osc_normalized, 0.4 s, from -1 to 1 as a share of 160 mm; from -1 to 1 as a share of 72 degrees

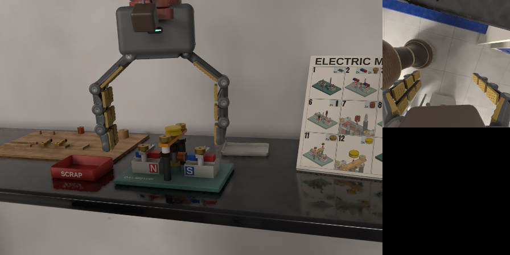R 10 -508 214, 0 0 -100, -1 -100 0, 132. Camera -516 -565 376, 97 4 -26, 3 -100 -5

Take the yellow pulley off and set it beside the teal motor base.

[0.562, 0.033, 0.004, -0.003, -0.001, -0.044, -0.28]
